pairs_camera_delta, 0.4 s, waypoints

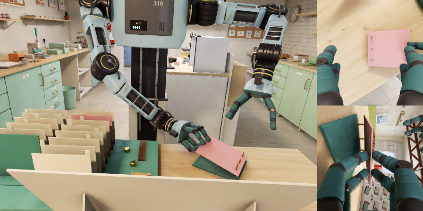R 164 135 783, 73 35 -58, 14 -92 -37, 2, tips 19 -9 130, 19 10 131, -19 9 131, -19 -9 131. L 295 46 691, -27 96 -4, -84 -21 50, 112, tips 18 66 131, 19 -66 131, -19 -66 131, -19 66 131. Base. Camera 441, 4 -94 -33

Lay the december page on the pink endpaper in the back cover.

R: position x=-1 y=+0 z=+1 grip=+11 thumb thumb_x=+0 thumb_y=-6 thumb_z=+0 index index_x=+0 index_y=+5 index_z=-1 middle middle_x=+0 middle_y=+5 middle_z=-1 ring ring_x=+0 ring_y=-5 ring_z=+0 | L: position x=+0 y=+0 z=+0 thumb thumb_x=+0 thumb_y=+0 thumb_z=+0 index index_x=+0 index_y=+0 index_z=+0 middle middle_x=+0 middle_y=+0 middle_z=+0 ring ring_x=+0 ring_y=+0 ring_z=+0 | base forward=+0 left=+0 turn_left=+0.0
